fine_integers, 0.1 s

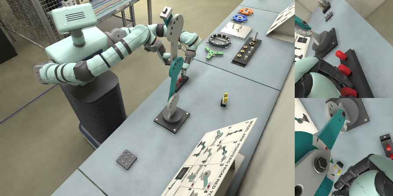R 637 187 308, 92 40 0, -4 8 -100, 2, tips 13 32 105, 18 47 106, 4 47 105. L 544 373 48, 0 0 -100, -36 93 0, 14, tips 13 -26 105, 18 -52 106, 3 -53 105. Base. Camera 1019 -381 831, -49 45 -75, 72 69 -6
63739,18675,30842,-13273,9578,-8251,234,1271,3209,10461,1781,4705,10575,359,4699,10515,54447,37337,4824,-5724,30842,12,1352,1289,-2604,10477,1754,-5170,10568,350,-5262,10538,0,0,0

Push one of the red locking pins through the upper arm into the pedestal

64454,16030,31931,-12949,9969,-7969,256,1242,3122,10392,1782,4700,10575,361,4643,10535,54436,37369,4824,-5723,30841,16,0,1289,-2842,10429,1755,-4833,10571,350,-4764,10537,0,3,7
